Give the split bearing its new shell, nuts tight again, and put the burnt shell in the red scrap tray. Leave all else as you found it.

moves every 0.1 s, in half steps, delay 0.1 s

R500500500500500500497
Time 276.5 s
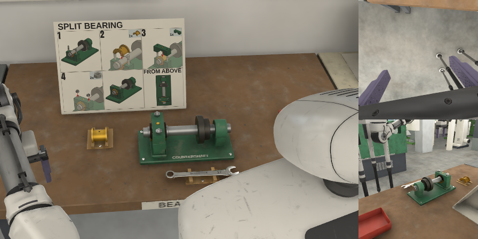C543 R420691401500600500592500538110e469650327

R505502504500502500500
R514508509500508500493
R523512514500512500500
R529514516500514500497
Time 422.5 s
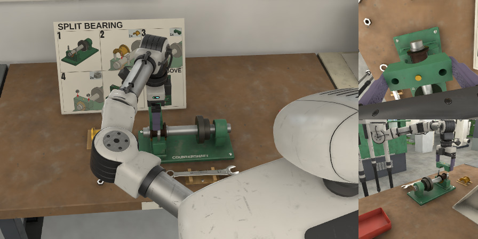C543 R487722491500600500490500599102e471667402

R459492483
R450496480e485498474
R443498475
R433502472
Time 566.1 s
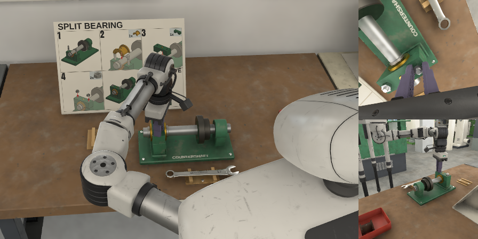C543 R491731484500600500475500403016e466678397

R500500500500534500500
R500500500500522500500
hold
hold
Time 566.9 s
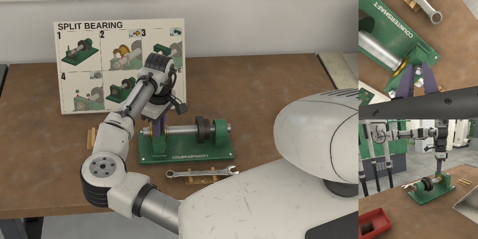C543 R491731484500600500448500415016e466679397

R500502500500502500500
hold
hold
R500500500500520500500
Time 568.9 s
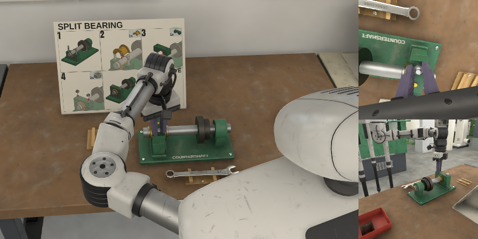C543 R491731484500600500411500455016e466679397

R500500500500504500500
hold
hold
R500500500500522500500
R500500500500538500500
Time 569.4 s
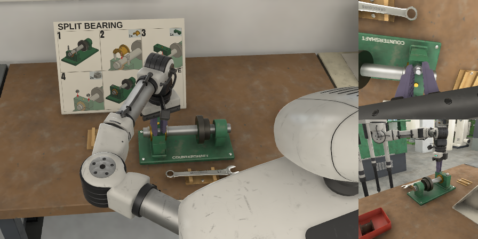C543 R491731484500600500410500457016e466680397

R500500500500532500500
hold
hold
hold
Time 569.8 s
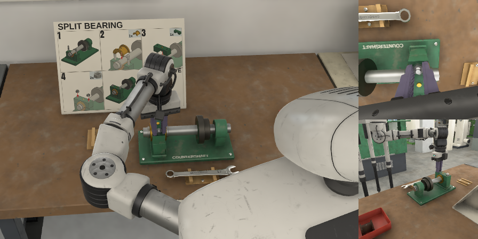C543 R491731484500600500404500472016e466680397

R500500500500504500515
R500500500500502500512
R500500500500502500500
hold
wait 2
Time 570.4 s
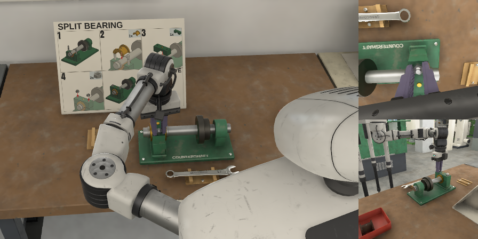C543 R491731484500600500404500473016e466680397

hold
hold
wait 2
R500488500e500486500
R500476500
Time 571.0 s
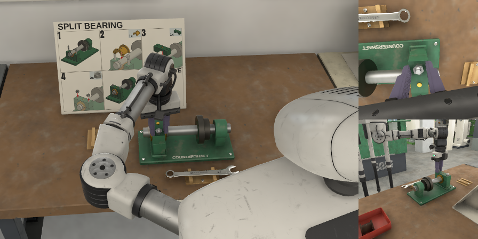C543 R491731484500600500404500473028e466680397

R500470500
R502476501
R502484501
R503492499500496500500
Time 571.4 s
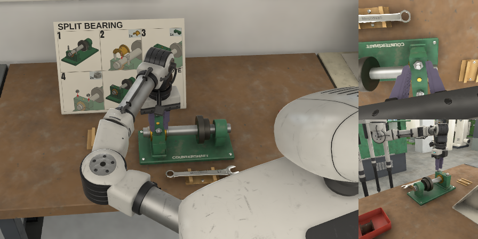C543 R492726484500600500404500473028e466677397

R504498495500490500500
R509500492500486500500
R514502488500480500500
R518502485500474500500
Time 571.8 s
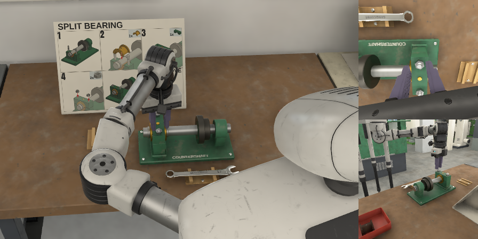C543 R493725483500600500406500467028e466677397

R522502484500468500500e497494491
R524502485500464500500
R526502483500462500500
R527500481500460500505
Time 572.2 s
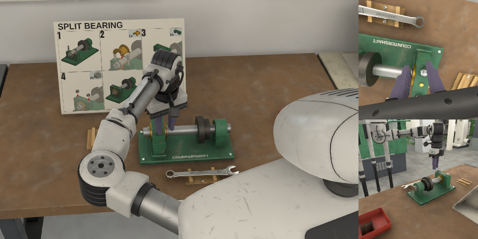C543 R497726479500600500416500446028e465676395

R528500479500458500500
R528500478498460499500e496492492
R528502479498462499500
R529502482500464500500
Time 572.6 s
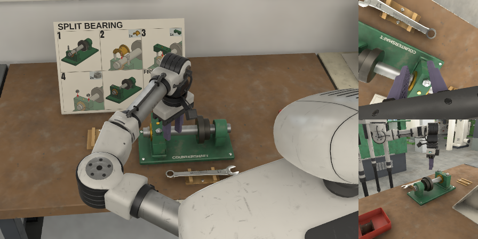C543 R502726476499600500432500427033e465676394

R531506483500466500500
R531506481501468498500e499496496
R531512481501466498500
R531514481500466500503
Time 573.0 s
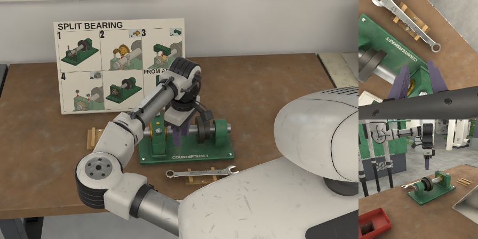C543 R508727472500600500451500413033e465675393

R531518481500466500500
R531520481500468500500
R529522482500468500495
R530524485498468499500e501502504
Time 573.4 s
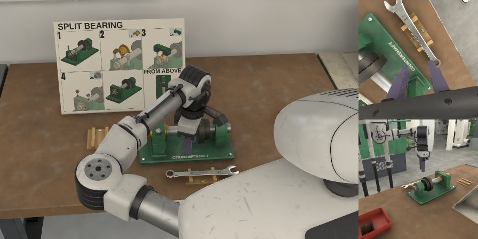C543 R515731468500600500476500403036e464676393

R528530486498468499500
R523536488500468500505
R521546488500470500500
R518552489500474500500
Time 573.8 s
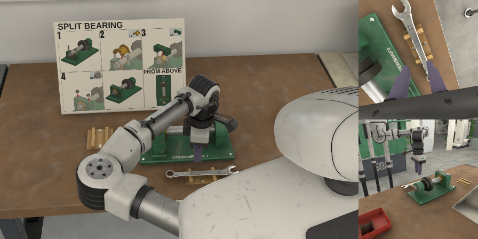C543 R520737465500600500498500400031e465679394

R511552493500482500500e499522502
R505546497
R503536499
R503530499
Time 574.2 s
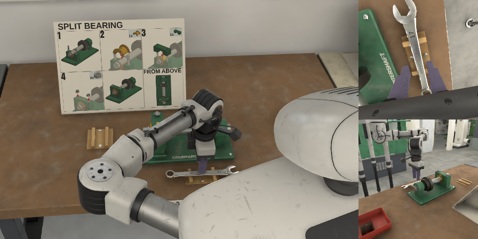C543 R522747464500600500509500400031e465683395

R501524498
R501520498
R500516500
R500514500
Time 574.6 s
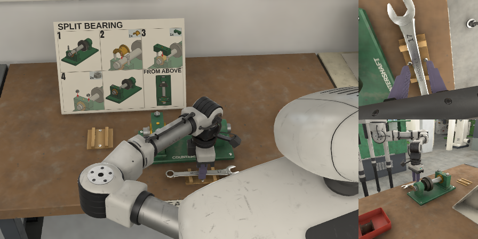C543 R523751463500600500509500400031e465685394

R500512500
R498510499
hold
hold
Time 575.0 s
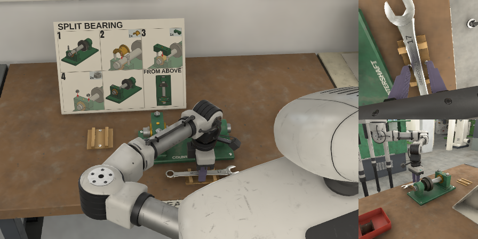C543 R523754463500600500509500400031e465687394

hold
R500500500500500500469
hold
hold
hold
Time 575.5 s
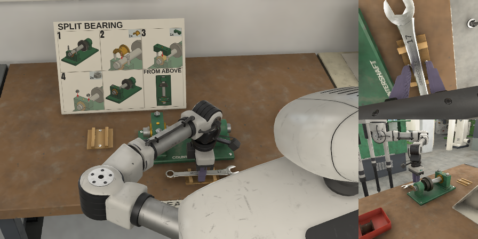C543 R522754463500600500509500400022e465687394

hold
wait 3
R502498501
R502496501
R502494501
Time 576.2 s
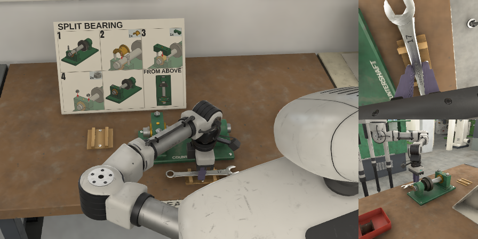C543 R523754463500600500509500400017e465687394

R500494500
R500494500
R499494502
R499494502
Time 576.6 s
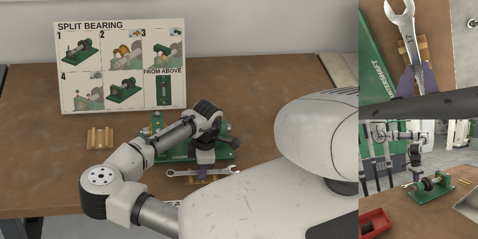C543 R523753464500600500509500400017e465686395

R500492500e500488500
R500486500
R500482500
R500482500
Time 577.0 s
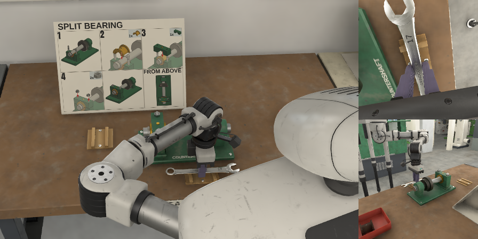C543 R523750464500600500509500400017e465684395

R498482499
R498482499
R500482500
R502486501
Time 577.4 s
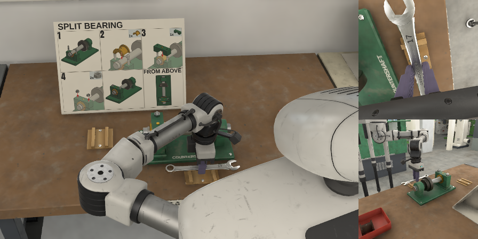C543 R522747464500600500509500400017e465683394

R500488500
R500494500
hold
hold
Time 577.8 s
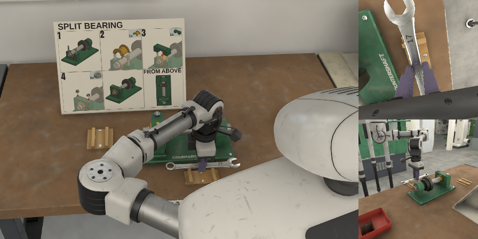C543 R523746464500600500509500400017e465682394

hold
R490488499
R480476498
R472468497500498500500
R468468496500496500500
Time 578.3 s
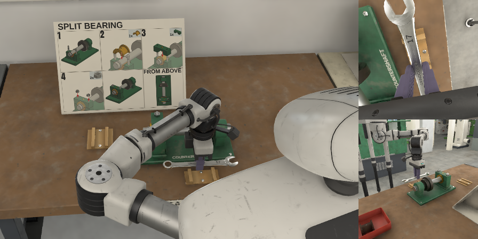C543 R520743463500600500509500400017e464681393

R464466495500494500500
R460466493500494500500e490478472
R458468495500494500500
R453474495500492500500
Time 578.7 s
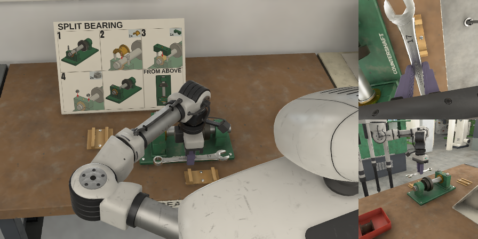C543 R511736462500600500513500401017e462677387

R449476496500490500500
R442478498500488500500
R432478497500486500500e492486466
R423478496500482500500
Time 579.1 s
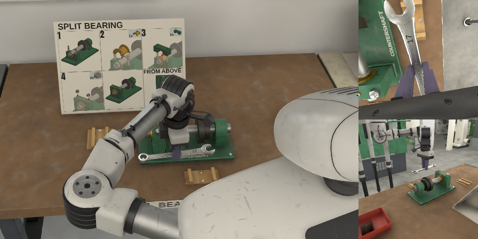C543 R502732462500600500520500402017e461676382

R419480497500478500500
R418482499500476500500
R422486502500476500500e496492480
R427490506499476502500
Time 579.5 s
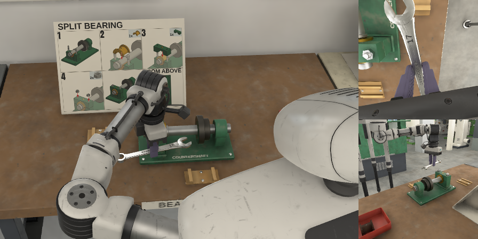C543 R486728461500600500534500406017e459675376

R436494509499478502500
R446500510500480500500
R450504511500482500500
R455508511502484501500
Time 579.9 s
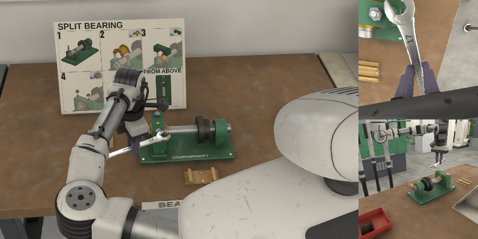C543 R472727463500600499549499413017e459674374

R465508510502488501500e501500504
R477510507500492500500
R490510505
R497512501
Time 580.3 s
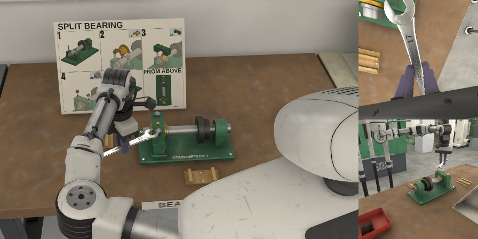C543 R467729465500600500555500416017e459675375

R504510501
R504508501
R504506501
hold
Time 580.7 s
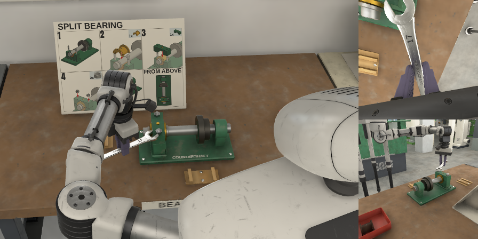C543 R467731465500600500555500416017e459676375

R500500500
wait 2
R501498503
hold
R503498503
